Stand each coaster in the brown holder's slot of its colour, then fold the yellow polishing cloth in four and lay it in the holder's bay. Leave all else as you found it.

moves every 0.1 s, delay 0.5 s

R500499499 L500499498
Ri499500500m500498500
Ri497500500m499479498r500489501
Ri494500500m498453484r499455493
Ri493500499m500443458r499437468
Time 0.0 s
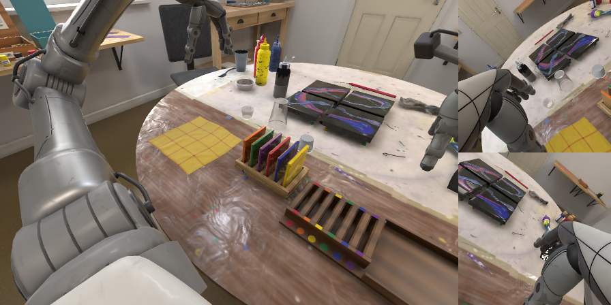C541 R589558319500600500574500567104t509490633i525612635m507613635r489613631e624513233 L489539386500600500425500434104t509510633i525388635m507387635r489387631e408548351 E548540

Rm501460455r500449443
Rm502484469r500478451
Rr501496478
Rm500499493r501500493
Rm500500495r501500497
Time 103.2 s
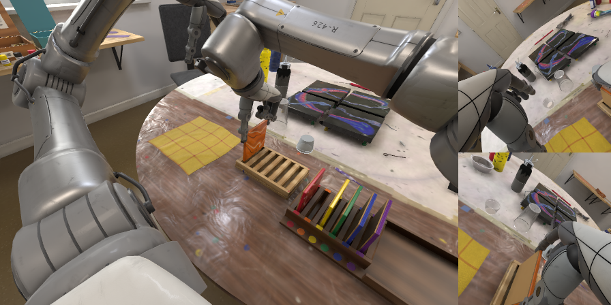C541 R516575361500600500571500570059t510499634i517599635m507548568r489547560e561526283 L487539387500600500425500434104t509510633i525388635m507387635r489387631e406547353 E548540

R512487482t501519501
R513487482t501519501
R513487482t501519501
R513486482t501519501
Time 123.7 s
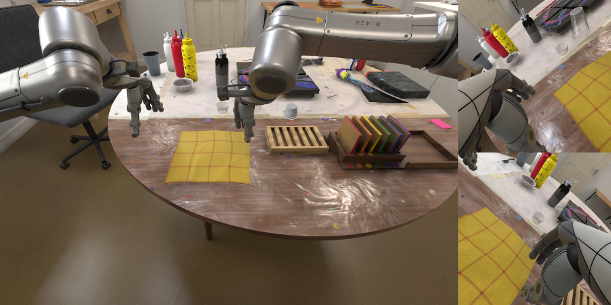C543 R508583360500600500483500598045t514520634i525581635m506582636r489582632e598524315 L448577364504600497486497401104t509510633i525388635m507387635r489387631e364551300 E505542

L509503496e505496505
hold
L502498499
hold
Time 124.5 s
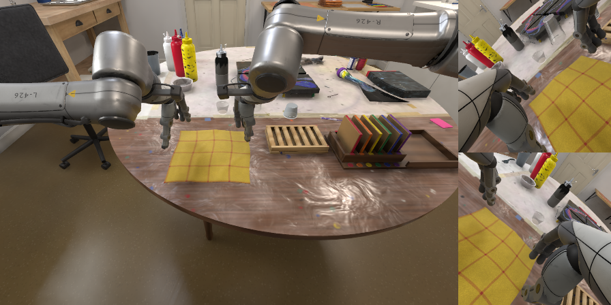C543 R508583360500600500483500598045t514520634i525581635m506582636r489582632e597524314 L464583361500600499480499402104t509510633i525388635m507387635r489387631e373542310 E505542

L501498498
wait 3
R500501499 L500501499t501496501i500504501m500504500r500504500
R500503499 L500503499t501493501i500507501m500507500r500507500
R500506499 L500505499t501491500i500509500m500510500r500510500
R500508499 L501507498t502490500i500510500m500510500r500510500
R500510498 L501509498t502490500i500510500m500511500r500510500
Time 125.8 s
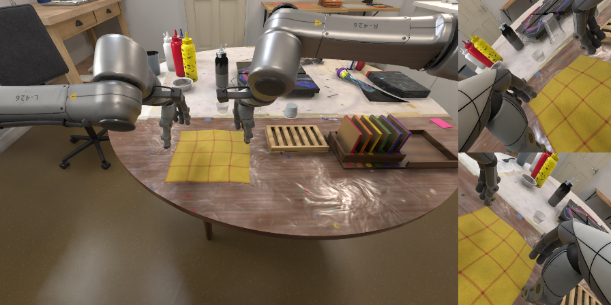C543 R508585360500600500483500598045t514520634i525581635m506582636r489582632e597525315 L464585361500600500480499402088t510501634i525397636m506396635r489396631e373543310 E505542

R501511498 L501512499t500497500i500504500m500505500r500505500
R500512498 L501511499t500498500i500503500m500504500r500503500
R499511499 L500511499t500499500i500503500m500501500
R500510500 L500511499t501487498i500510498m500503499
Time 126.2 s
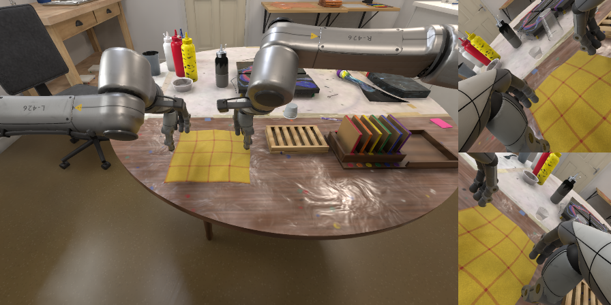C543 R508590360500600500483500599045t514520634i525581635m506582636r489582632e597527316 L464589360500600500480499402062t512488634i525410636m506411635r489410631e373546310 E505542

R501509500 L501510499t500498500i500501500m500501500r500501500
R501507499 L501507499
R500504499 L500504499
R500502499 L500501499501500500500i500498500
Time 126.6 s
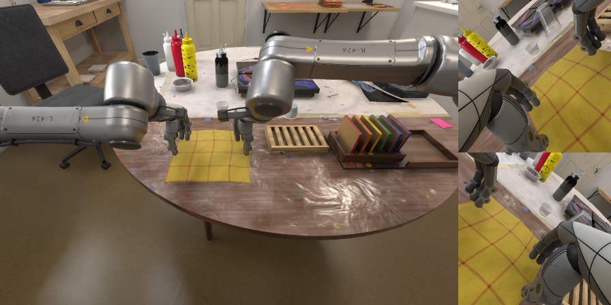C543 R508595360500600500483500598045t514520634i525581635m506582636r489582632e597530316 L464595360500600499480499402049t513482634i525418636m506417635r489417631e373549310 E505542

hold
hold
hold
L501500499
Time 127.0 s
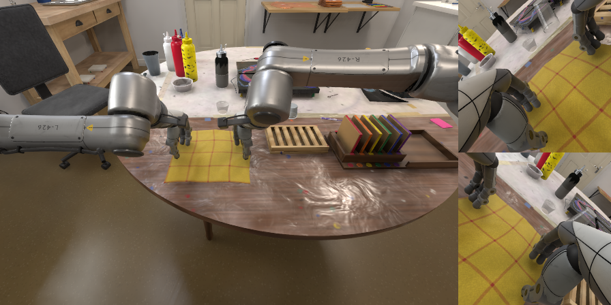C543 R507598360500600500483500598045t514520634i525581635m506582636r489582632e597532317 L464599360500600499480499402043t514479634i525420636m506418635r489418631e373552310 E505542

R501501499 L501501499
R501502499 L500502499
R501503499 L500503499
R500502499 L500503499
R500502499 L501502500
R501503499 L501503499
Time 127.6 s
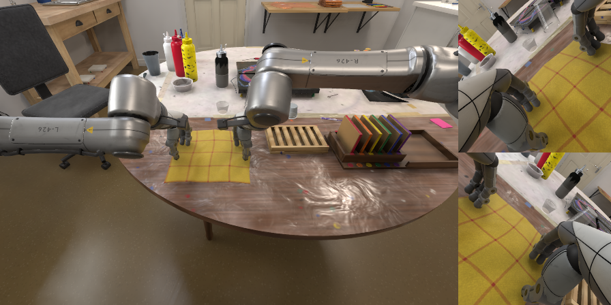C543 R507599360500600500483500598045t514520634i525581635m506582636r489582632e597533317 L464599360500600500479500402045t514480634i525419636m506418635r489418631e373553310 E505542

R501503499m500500499
hold
hold
hold
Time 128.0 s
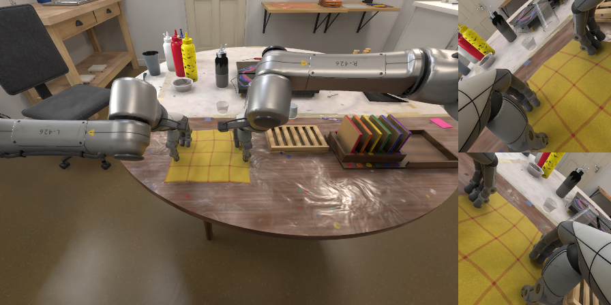C543 R507600360500600500483500598045t514520634i525581635m506582636r489582632e597533317 L464600360500600500480500402045t514480634i525419636m506419635r489418631e373554310 E505542

Rt500503500i500498500r500497500 Lt500499500
Rt500507499i500496499m500499500r500495500
Rt501512498i500493499m500497500
Rt500510499r500497500 Li501500500
Rt500505500i500497500r500498500
Rt499500500i500498500m500498500r500497500
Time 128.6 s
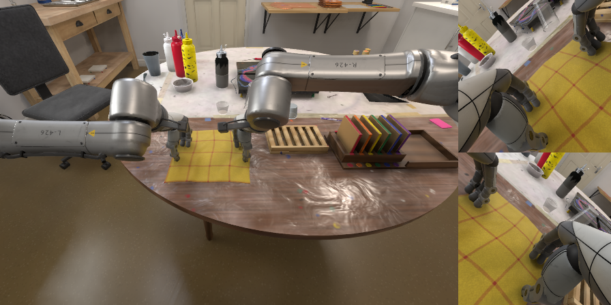C543 R507601360500600501483499598045t514520634i525581635m506581635r489582632e597534318 L464600361500600501480501402045t514480634i525419635m506419635r489418631e373554310 E505542

Rt499500500m500498500r500496500
Rt499498501
Rt499497501i500500501
Rm500500501 Li500499500
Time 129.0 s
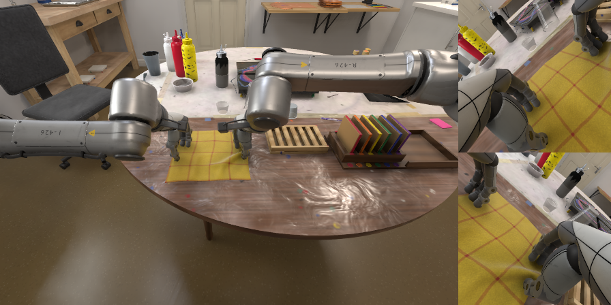C543 R507601360500600501483499598031t515531632i525576634m506579634r489577632e597534318 L464600361500600501480501402045t514480634i525419635m506419635r489418631e373554310 E505542

Rm500499501r500499500
hold
Rt499498501r500499500 Lt500498500i500501500m500502500r500502500
Rt499497501m500501500r500501500 Lt500494500i500503500m500501500r500505500
Rt499495501i500503500m500502500r500505500 Lt501485497i499508499m500504499r500505500
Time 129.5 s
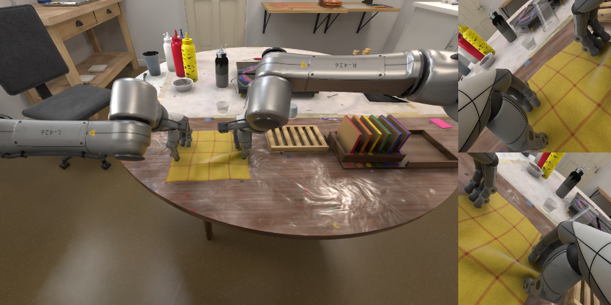C543 R507601360500600501483499598030t515530633i525575635m506577634r489572632e597534318 L464600361500600501480500402045t514480634i525419635m506419635r489418631e373554310 E505542

Rt499494500i500504500m500503500r500508500 Lt502476494i499513497m500507498r500504500
Rt499493500 L500502500t501482496i499510498m500506499r500504500
Rt499493500i500503500m500502500 Lt499495500i500505500r500504500
Rt499494501i500503501 L500501499t498505502i500500501m500501501r500505500
Ri500503501m501502501 L500502499t498506502m500501501r500505500
Ri500503501 Lt498506502i500499501
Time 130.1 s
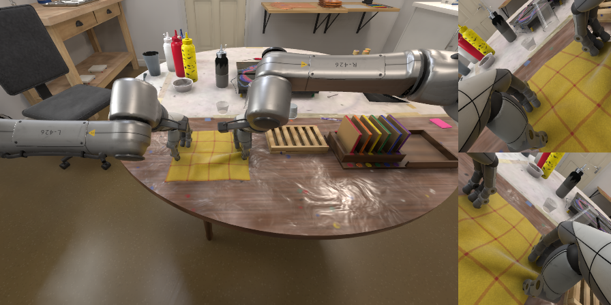C543 R507601360500600501483499598032t515528634i525576635m506577635r489573632e597534318 L464600361500600500479500402038t514475634i525422635m506420635r489423631e373554310 E505542

hold
Rt500501500i500499500m500498500r500498500 L500503499t499504501i500498501m500500501
Rt500505499i500497499r500496500 Lt499505501i501497501m500499501r500498500
R501502499t501514498i499492499m499496499r500494500 Lt498508501i501494501m500497501r500494500
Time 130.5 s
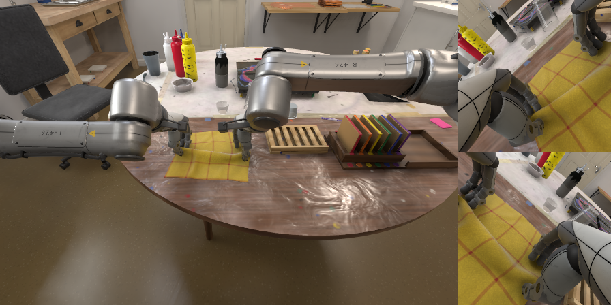C543 R507601360500600500483500598040t514523634i525578635m506579635r489580632e597534318 L464601361500600501479501402016t517461631i524430634m506426634r489428631e373554310 E505542

Rt502521495i499488497m499495498 L500503499t498510501i501493501m500495501r500492500
Rt501517496i499490498m500495499r500497500 Li500493501r500493500
R500502500t500506499i500495499r500496500 L500502499t499508501i500493501m500495501
Rt498497502i500500501r500496500 Lt499507501i500494501
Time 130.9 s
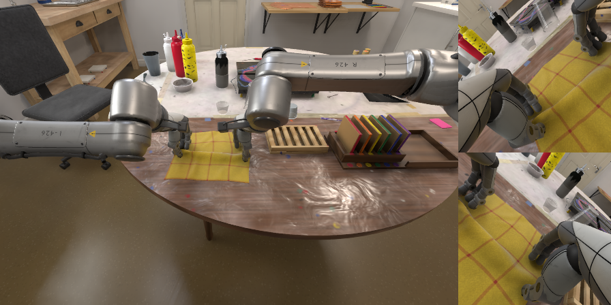C543 R507600360500600500483500598041t514521634i525579636m507579635r489578632e597534318 L464601361500600501479501402021t516466633i524430634m506427635r489431631e373554310 E505542

Rt498494502m500499501r500496500 Li500495501m500497501
R501502499t498494502i501503502r500497500 Li500496501
Rr500497500 Lm500498500
Rt499495501m500500501 Lt500499500i501500500m500501500r500502500
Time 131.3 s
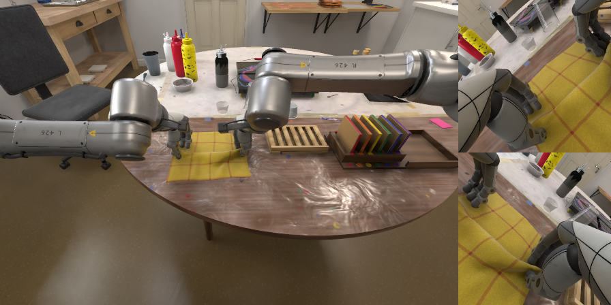C543 R507601360500600500483500598013t517541630i524567633m506573633r489573632e597534318 L464601361500600501479501402032t515473633i525426635m506424635r489423631e373554310 E505542

Rt499495501i500504501m500501501r500502500 Lt500494499i500503499r500505500
Rt498492502i500507501m500503501r500506500 Lt501484497i499509498m500505499r500506500
R500502499t498491502i501508501m500504501r500509500 Lt502474493i499514497m500507498
Ri501508501m500504501 Lt502477493i499513497m500507498r500503500
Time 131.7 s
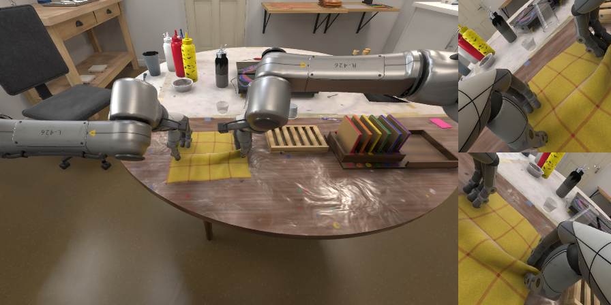C543 R507601360500600501483499598017t516537632i524567634m507572634r489568632e597534318 L464600361500600501479501402039t514478634i525422636m506422635r489422631e373554310 E505542

Rt498491501i501506501m500503501 Lt500491498i500506499r500503500
Rt498491501i500505501 L500501499t498503502i500500501m500502501r500504500
Rt499491501 L500502499t497508504r500504500
R501502499 Lt498508503i500498501r500504500
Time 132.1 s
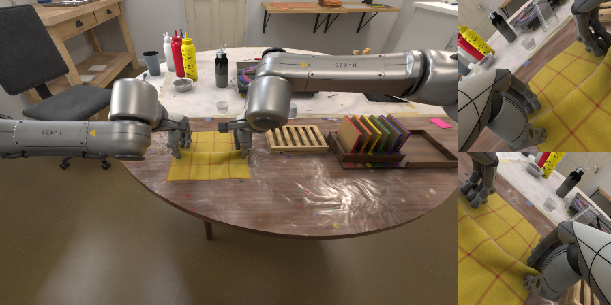C543 R507601360500600500483500598022t516534633i524570635m507573635r489571632e597534318 L464601361500600500479500402025t516467633i524428634m507425634r489427631e373554310 E505542

Rm499501500 Lt498506502i500498501m500500501r500504500
Rt500500501i500499500m499499500r500498500 Lt499504501
Rt500505499i500497499r500496500 Lt499506502i501496502m500499502r500499500
Rt501516497i500491498m500495499r500494500 Lt498509502i501493502m500496501r500494500
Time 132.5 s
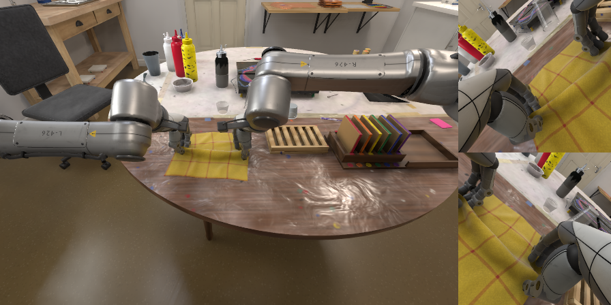C543 R507600360500600500483500598033t515527634i525575635m507576635r489576632e597534318 L464601361500600501479500402006t518455630i524436633m507431633r489431631e373554310 E505542

Rt502525493i499487497m500492498 Lt498510502i501491502m500495501r500491500
Rt502521494i499489497r500497500 L500503499t498510501i500491501m500494501r500493500
R501501499t500508498i499495499r500497500 Lt498510501i500491501
R501501499t498496502i500500501r500496500 L500502499t498509501m500497501
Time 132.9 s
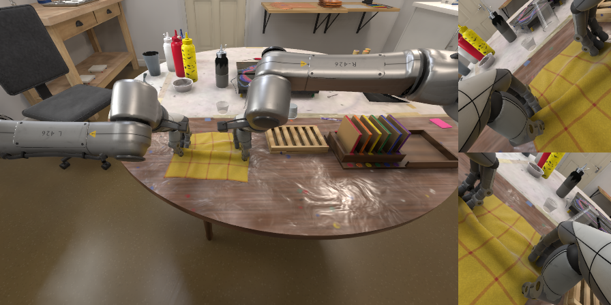C543 R507600360500600500483500598035t514525634i525576636m506576635r489575632e597534318 L464601361500600501479501402011t517461632i524436633m507432634r489436631e373555310 E505542

R501502499t498493503i500502501m500500501r500496500 Li501494501m500497501
Rt498493503i501502502r500497500 Lt499506501i501495501
Rt498494502i501503502r500498500 Lt500502501r500501500
Rt498494502r500498500 Lt500494499i500502500m500501500r500504500
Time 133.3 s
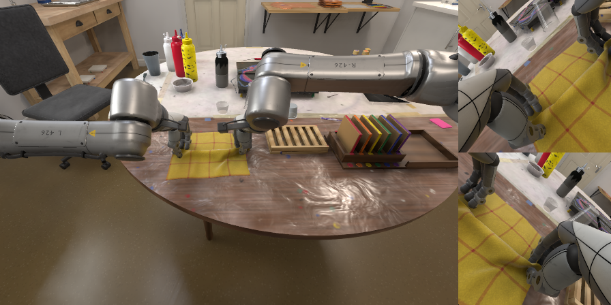C543 R507601360500600500483500598003t518547629i524563632m506568633r489569632e596534318 L464601361500600501479501402024t516468633i524430635m506428635r489427631e373554310 E505542

Rm500500501r500498500 Lt501487497i499506499m500504499
Lt502480495i499510498m500506499
Rt499495501i501505501m500501501r500502500 Lt502475491i499515496m500508497r500502500
R500502499t498492501i501507501m500503501r500506500 Lt501482494m500507498r500502500
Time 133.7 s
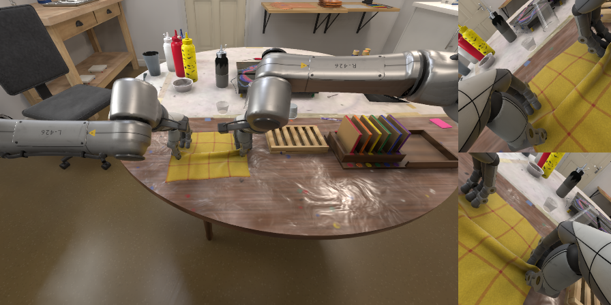C543 R508601360500600501483499598008t517541632i524563634m506567634r489565632e597534318 L464600361500600500479500402033t515474634i525425635m507425635r489426631e373554310 E505542

Rt498491502i501508501m500505501r500509500 Lt499495499i500505499m500504500r500503500
Rt498492502i500507501 L500501499t498503502i500501500m500500501r500504500
Rt499492501i500506501m500504501 L500502499t498506503i500500501r500504500
Rt499492501 Lt498507503i500499501m500499501r500503500
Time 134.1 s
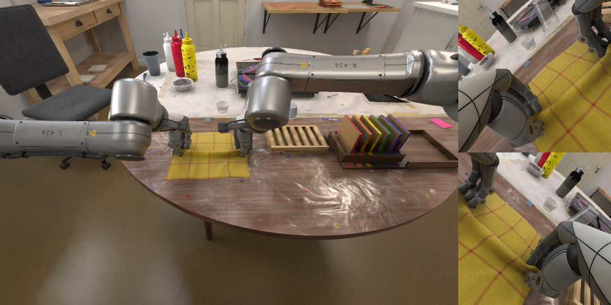C543 R507601360500600500483500598010t517539632i524563634m506567634r489563632e597534318 L464601361500600501479500402011t517458631i524432634m507430634r489430631e373554310 E505542

Rt499492501i500504501m501502501 Lt498507503i500498502r500502500
R501502499t500498501i500501501m500500501r500498500 Li500497502
Rt500503500i500499500m500499500r500496500 Lt499505501i500496501m500498501r500499500
Rt501515497i500492498m500496499r500495500 Lt498508501i501495501m500497501r500495500
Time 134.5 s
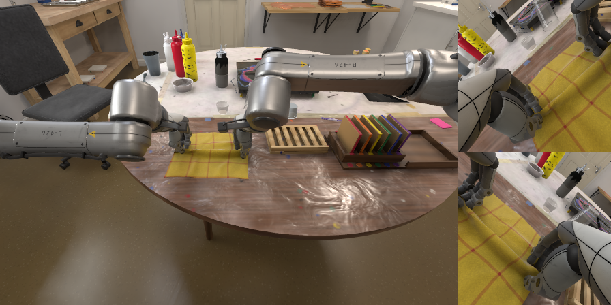C543 R507601360500600500483500598021t516534633i525570635m506571635r489572632e597534318 L464601361500600501479500402000t518452630i524437633m507435633r489434631e373554310 E505542

Rt502525492i499486496m500492497 Lt498510502i501494502m500496502r500493500
Rt502522493r500497500 Lt498509502i501494502m500495501
Rt500508497i499496499m500496499r500497500 L500502499t498509502i501493502m500495501
R501501500t499500500i500499500m500500501r500497500 Lm500496501
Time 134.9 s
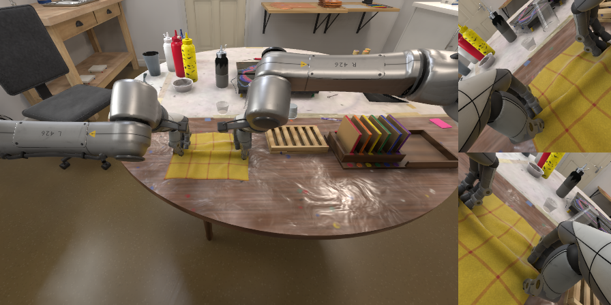C543 R507600360500600500483500598026t515530634i524572635m507572635r489571632e597534318 L464601361500600501479501402007t517459632i524437634m507435634r489437631e373555310 E505542

R501502500t498497502i500501501 Lt499507501i501493501
Rt498495502r500498500 Lt499506501
Rt498495502i501503501m500501501 L500502499t499506501i500495501
Rt498495502m500501502r500498500 Lt500502501i500499501m500501501r500502500
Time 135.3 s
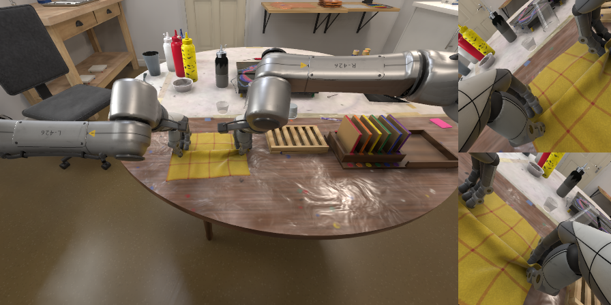C543 R507601360500600500483500598000t518547630i524562633m507565633r489566632e597534318 L464601361500600501479501402016t516464633i525434635m507431635r489430631e373554310 E505542

Rt498494502i501504502m500502502r500501500 Lt500495499i500502499m500501499r500504500
Rt498492502i500505502m500503502r500504500 Lt502482495i499509497m500505498r500505500
Rt498491502i500505502m500504501r500506500 Lt503471490i498515495m499509497
Rt499493502i501503501m500502501r500503500 Lt503473489i498515495m499508497
R501503499t499494502i501503501m500502501 L501501500t501482491i499511496m500506498r500502500
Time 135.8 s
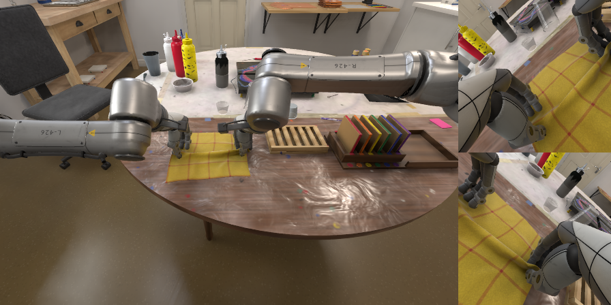C543 R507601360500600500483500598003t518544632i524562633m507564633r489563632e597534318 L464600361500600500479500402024t515469634i525429635m507429635r489429631e373554310 E505542

R501502499t499494502 Lt501484492m500504499r500502500
Rt499493502i501503502 L501502499t500486494i499510497m500502500r500502500
Rt499493501i500503501m500501501 Lt500490496i499509498r500502500
Rt499493501i500503501 Lt499494499i499506499m500501501r500502500
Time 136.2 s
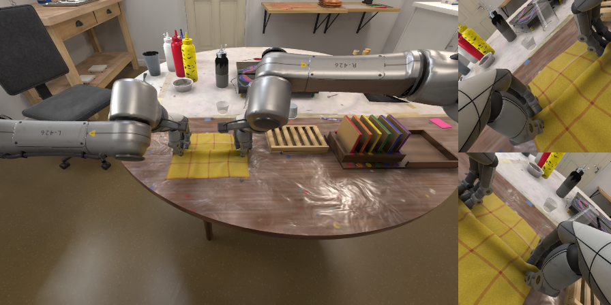C543 R507601360500600500483500598009t517540633i524564634m506565634r489566632e597534318 L464601361500600500479500402001t518453630i524438633m506434633r489434631e373554310 E505542

Rt500498501i500500501m500499501r500498500 Lt499496499r500502500
R501502499t500504500i500498500m500499500r500495500 Lt499496499r500502500
Rt501514496i499493497m500496498r500494500 L500502499t499498499i500504499r500502500
Rt502523492i498487495m500493497r500494500 Lt499500501i500503500m500500501
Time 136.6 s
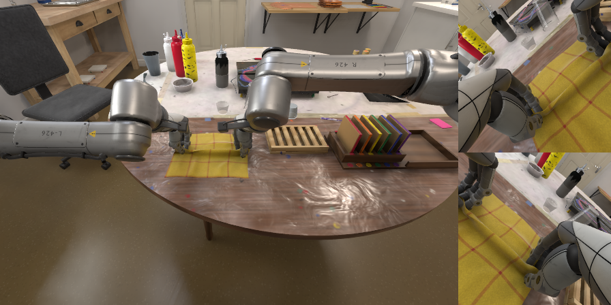C543 R507601360500600500483500598013t516537634i525565635m507566635r489567632e597534318 L464601361500600500480500402000t519452630i524438633m506438633r489437631e373555310 E505542

Rt502519493 Lt499499500
Rt502520491i499488496m499494498 Lt500490496i499507498m500502499
R501501499t501519491 Lt501487495i499509497m500503499r500502500
R500502499t501517492i499489496m500497499r500499500 Lt500491497i499507498
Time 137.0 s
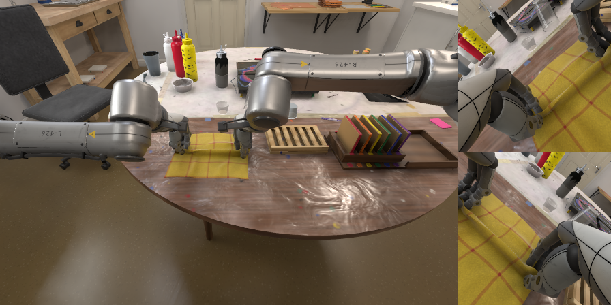C543 R507600360500600500483500598014t516535634i525565636m507566636r489565632e597534318 L464601361500600501480501402000t518453631i524438634m506439634r489439631e373555310 E505542

Rt501514495i498491497 Lt500493497i499506498m500502499
Rt500510496i498493497m500499500 Lt500494498m500501499
Rt501512495i498491497r500499500 Lt500493497
Rt501515494i498490496m500497499 Lt501485494i499510496m500504499
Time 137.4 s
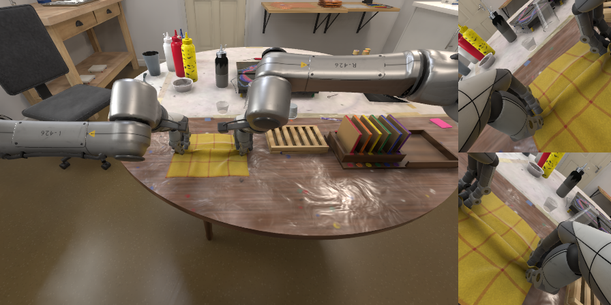C543 R507601360500600500483500598000t518545632i524560634m506560633r489559632e597534318 L464601361500600501480501402000t518454632i524439634m506439634r489440631e373554310 E505542

Rt501519492i498487496m500496499 Lt502478490i498515495m500506498
Rt503525488i498484494m500494498 L500502499t502475487i498516493m500507497
Rt503527487i497483493r500499500 Lt503474487i498517493m500507497
Rt503528486i497483492m500494497r500498500 Lt503474487i498518493m500507497r500501500
Rt503528486i497482492m500493497 Lt503474487
R501502500t503528486 Lt503474486i496518492m499508496r500502500
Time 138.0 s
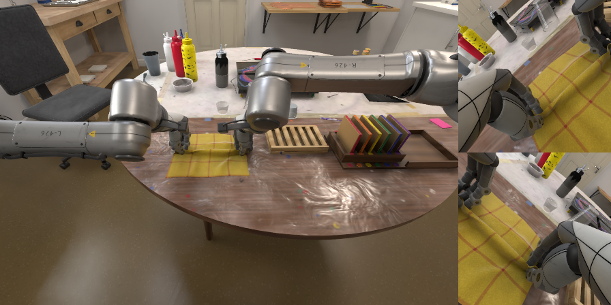C543 R507601360500600501483499598000t518546632i524560634m506559633r489557632e597534318 L464601361500600501480501402000t518453632i524439634m506441634r489442631e373554310 E505542

Rt503528486 Lt503473486i496518492m499509496
Rt503528486r500499500 Lt503473486
Rt503528486 Lt503473486
Rt503528485m499492496 Lt503473486
Rt503528485 L501502499t503474486r500501500
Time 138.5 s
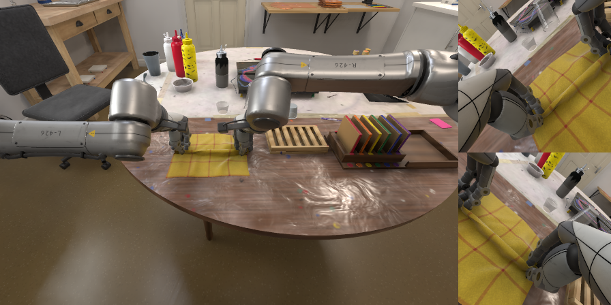C543 R507601360500600501483499598000t518546632i526559635m507558634r489556632e597534318 L464601361500600501480501402000t518452632i526440635m507441634r489443631e373554310 E505542

Rt503528485 Lt503474486
Rt503528485 Lt503474486
Rt503528485 Lt503474486
Rt503528485 Lt503474486
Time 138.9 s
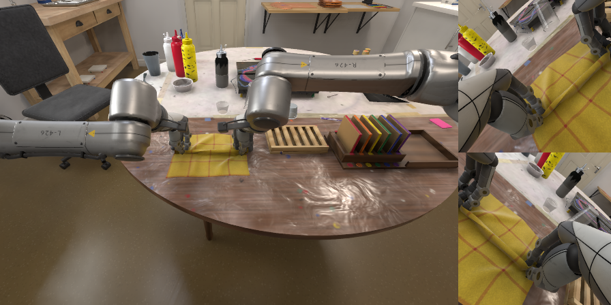C543 R507601360500600500483500599000t518547632i528558635m507559634r489555632e597534318 L464601361500600501480501402000t518451632i528441635m506442634r489444631e373554310 E505542

R501501499t503528485 L501501499t503474486
R501499499t503528485 L501499499t503474486
R501497499t503528485 L500497499t503474486
R501493499t503528485 L500494499t503474486
R501489499t503528485 L500490499t503474486
R501487498t503528485 L500487499t503474486
R501487498t503528485 L500486499t503474486
R500487499t503528485 L501486499t503474486
